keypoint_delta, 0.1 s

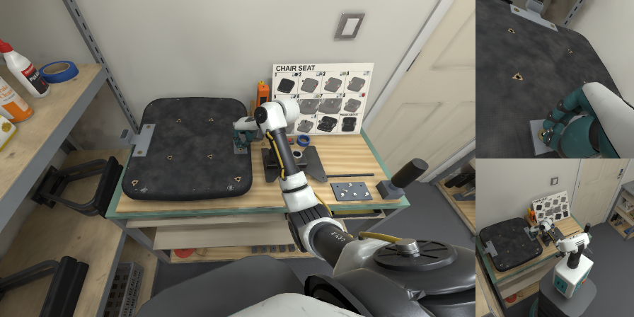R 16 547 507, -11 99 0, -83 -9 55, 1, tips 15 38 125, 23 54 126, 6 54 126, -10 41 59, -21 40 53. Base. Head -20 50. Camera 677, 0 78 63, 100 0 0

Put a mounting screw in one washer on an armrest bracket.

R500503500495499503503500498t500506498i499497499m501498499r500500500l500500500 B500500500
